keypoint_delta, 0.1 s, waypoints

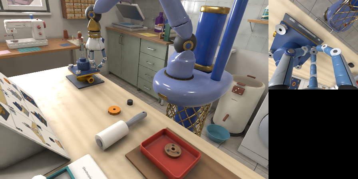R -186 318 826, 0 100 0, 73 0 -69, 19, tips 0 -16 146, 15 9 146, -16 10 146. Base. Camera 410, 3 48 88, 100 -6 0

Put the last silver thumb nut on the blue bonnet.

R500501500510501490489501510t500510495i485492493m514493493 B500500500
